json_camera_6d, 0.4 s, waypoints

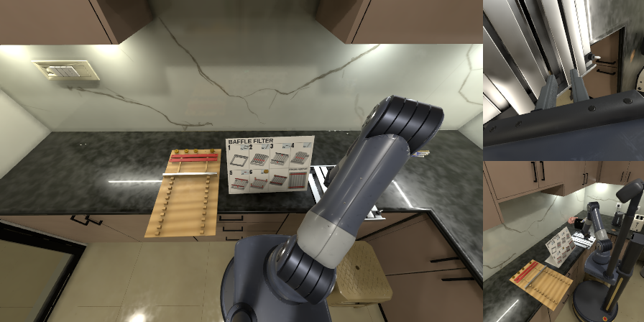R 506 184 746, 65 49 57, 76 -44 -48, 24. Base. Head 0 52. Camera 787, 0 -62 -78
{"arm": {"position": [0.506, 0.184, 0.746], "rotation": [-0.013, -0.751, 0.660, 0.757, -0.439, -0.485], "gripper": 0.024}, "base": [0.000, 0.000, 0.000], "head": [0.000, 0.899]}

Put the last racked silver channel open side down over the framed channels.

{"arm": {"position": [0.353, 0.169, 0.742], "rotation": [-0.196, -0.745, 0.638, 0.854, -0.449, -0.262], "gripper": 0.019}, "base": [0.000, 0.000, 0.000], "head": [-0.001, 0.898]}
